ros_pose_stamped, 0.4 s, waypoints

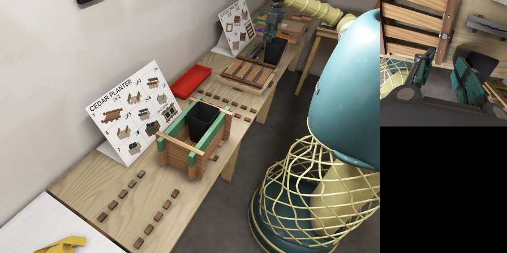R 414 -541 233, -2 -7 -100, -30 -95 7, 46. Camera 454 902 854, 21 -68 -71, -96 -29 0
pose: {position: {x: 0.4135, y: -0.5410, z: 0.2334}, orientation: {x: 0.987, y: -0.154, z: -0.005, w: 0.034}}
gripper: {position: 0.0460}

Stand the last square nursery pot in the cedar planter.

pose: {position: {x: 0.3772, y: -0.6017, z: 0.2227}, orientation: {x: 0.987, y: -0.158, z: -0.008, w: 0.039}}
